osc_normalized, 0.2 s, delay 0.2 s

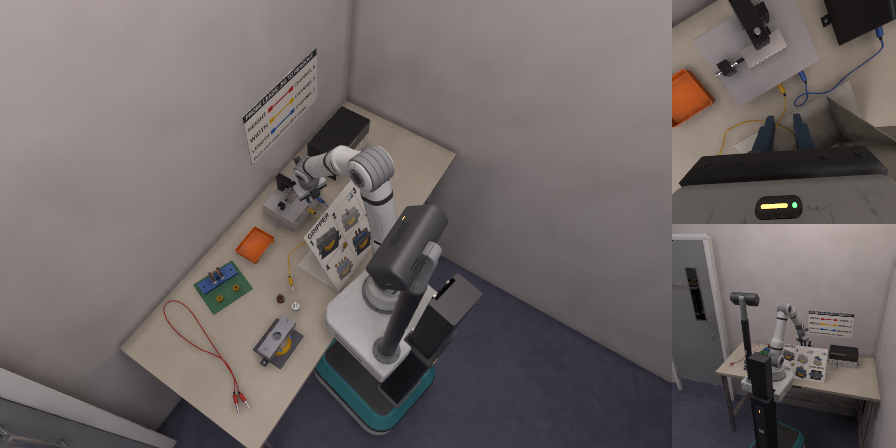R 492 -61 197, 9 -17 -98, -21 -97 15, 26. Base. Camera -223 582 1592, 35 -38 -85, -70 -71 3

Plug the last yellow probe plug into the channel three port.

[-0.045, 0.177, -0.018, 0.048, 0.015, 0.449, 0.53, 0.000, 0.000, 0.000]
